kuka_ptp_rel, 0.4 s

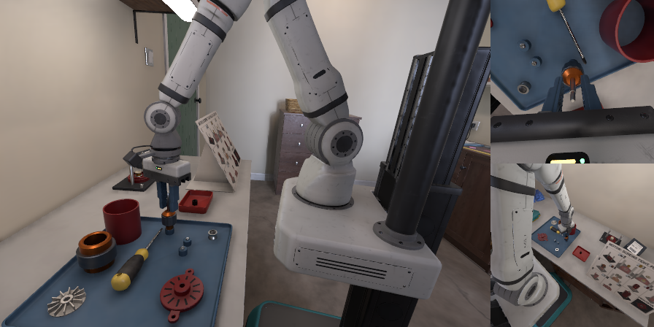R joints -20 25 126 0 29 -57, 448 143 869, 0 0 -100, 98 -22 0, 24. Torso joints 484. Base. Camera 156 613 1164, 19 -93 -31, -97 -22 6

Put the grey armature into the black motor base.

PTP_REL {A1 -0.01, A2 0.25, A3 0.10, A4 0.00, A5 -0.33, A6 0.00}
GRIP(0.0)
